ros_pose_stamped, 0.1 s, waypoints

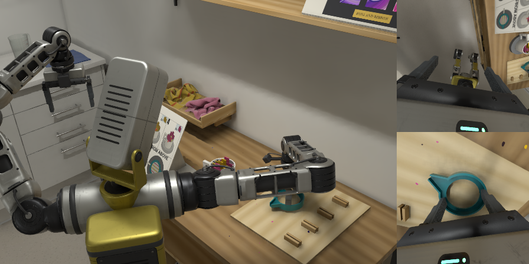R 291 -556 50, 0 0 -100, 91 -40 0, 81. L 384 127 461, 0 0 -100, 0 -100 0, 110. Base. Camera -845 -74 1026, 85 -13 -50, -18 -98 -6
right_pose: {position: {x: 0.2908, y: -0.5561, z: 0.0499}, orientation: {x: 0.838, y: 0.546, z: 0.000, w: 0.001}}
right_gripper: {position: 0.0811}
left_pose: {position: {x: 0.3836, y: 0.1265, z: 0.4612}, orientation: {x: -1.000, y: -0.001, z: 0.000, w: 0.000}}
left_gripper: {position: 0.1100}
base: {forward: 0.0000, left: 0.0000, turn_left: 0.000}

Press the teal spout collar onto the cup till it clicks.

right_pose: {position: {x: 0.2927, y: -0.5462, z: 0.0815}, orientation: {x: 0.806, y: 0.592, z: 0.000, w: 0.001}}
right_gripper: {position: 0.0866}
left_pose: {position: {x: 0.3826, y: 0.1261, z: 0.4616}, orientation: {x: -1.000, y: -0.001, z: 0.000, w: 0.000}}
